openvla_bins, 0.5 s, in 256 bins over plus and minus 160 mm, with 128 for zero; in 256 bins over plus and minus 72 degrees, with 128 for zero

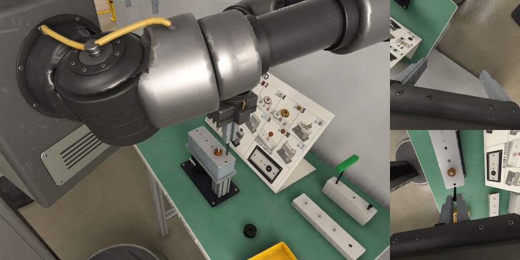R 87 17 679, 1 73 68, 84 -37 39, 8. L -178 -413 884, 0 73 68, -83 -37 41, 110. Base. Camera 1554, 0 -73 -68

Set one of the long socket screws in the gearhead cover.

128 137 136 128 128 128 0 128 128 128 128 128 128 255 128 128 128
